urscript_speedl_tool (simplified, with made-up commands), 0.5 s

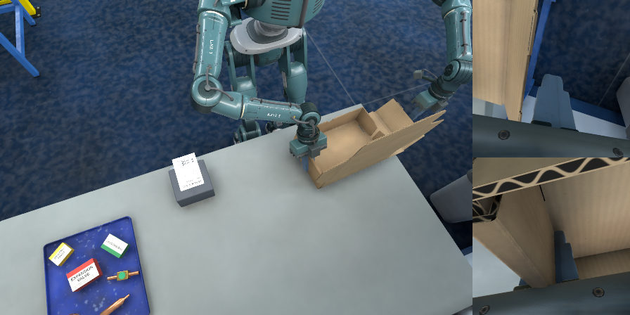R 239 852 354, 17 90 -40, 92 0 39, 9. L 626 822 533, -11 99 -10, 91 14 39, 0. Base. Camera 876, -1 91 42, 100 1 0

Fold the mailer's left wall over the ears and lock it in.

right: speedl(in_tool([0.000, 0.000, 0.000, 0.00, 0.00, 0.00]), a=5)
right: rq_move(255)
left: speedl(in_tool([0.004, -0.039, 0.022, 0.69, -0.06, -0.06]), a=5)
left: rq_move(227)
set_base([0.000, 0.000, 0.000])
